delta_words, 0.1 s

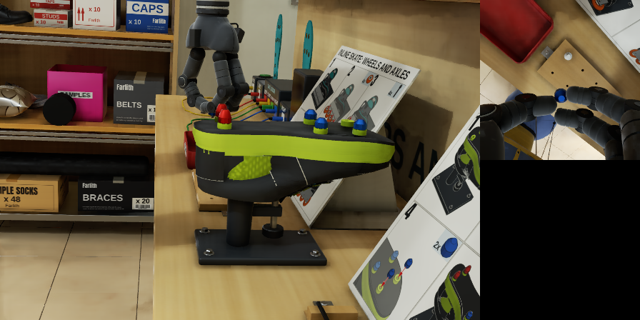R -43 218 1150, 2 100 -2, 73 -3 -69, 3, tips 0 -16 159, 15 16 161, -15 4 158. Base. Camera 359, 2 26 97, 100 -7 0

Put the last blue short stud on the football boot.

R right 8 up 28 near 11 cw 1 close 3t500504498i500493497m500500500 B500500500
